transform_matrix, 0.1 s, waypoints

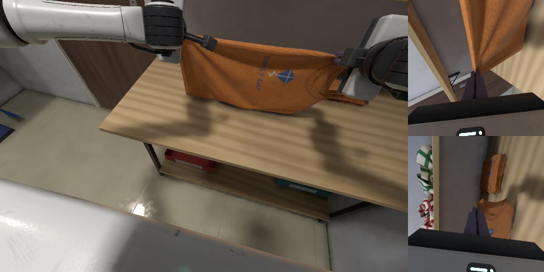R 623 -212 1049, 89 -5 -46, -46 3 -89, 3. L 649 230 1048, 86 27 -43, -46 3 -89, 3. Base. Head 14 54. Camera 141 18 1290, 56 14 -81, 25 -97 0
right matrix: -0.062 -0.457 0.888 0.623 -0.998 0.029 -0.055 -0.212 -0.001 -0.889 -0.458 1.049; gripper: 0.003
left matrix: 0.228 -0.459 0.859 0.649 -0.961 0.034 0.273 0.230 -0.154 -0.888 -0.433 1.048; gripper: 0.003
base: 0.000 0.000 0.000
head: 0.250 0.951

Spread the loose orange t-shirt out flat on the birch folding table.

right matrix: -0.064 -0.463 0.884 0.603 -0.998 0.029 -0.057 -0.217 0.001 -0.886 -0.464 1.039; gripper: 0.000
left matrix: 0.228 -0.465 0.855 0.630 -0.961 0.033 0.275 0.225 -0.156 -0.885 -0.439 1.038; gripper: 0.000
head: 0.248 0.950
